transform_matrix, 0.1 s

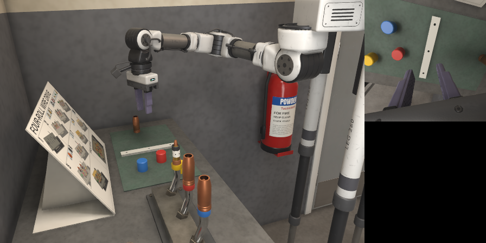R 713 -45 167, 0 0 -100, 72 -70 0, 37. Base. Camera 534 868 494, 5 -92 -38, -100 -5 -3
matrix: 0.695 0.719 0.003 0.713 0.719 -0.695 0.004 -0.045 0.005 0.000 -1.000 0.167; gripper: 0.037
base: 0.000 0.000 0.000

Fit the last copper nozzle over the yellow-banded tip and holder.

matrix: 0.609 0.793 -0.001 0.735 0.793 -0.609 -0.004 -0.094 -0.003 0.001 -1.000 0.154
